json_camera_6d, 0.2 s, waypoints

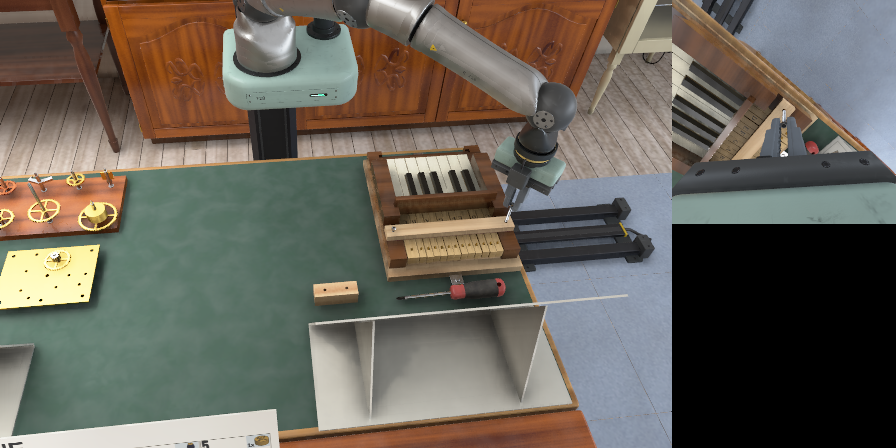R 335 -42 1057, -2 64 77, 78 49 -39, 8. Base. Camera 891, 2 -64 -76
{"arm": {"position": [0.335, -0.042, 1.057], "rotation": [0.621, -0.595, 0.510, 0.783, 0.488, -0.385], "gripper": 0.008}, "base": [0.000, 0.000, 0.000]}

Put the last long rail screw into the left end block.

{"arm": {"position": [0.334, -0.038, 1.061], "rotation": [0.621, -0.595, 0.510, 0.783, 0.488, -0.386], "gripper": 0.000}, "base": [0.000, 0.000, 0.000]}
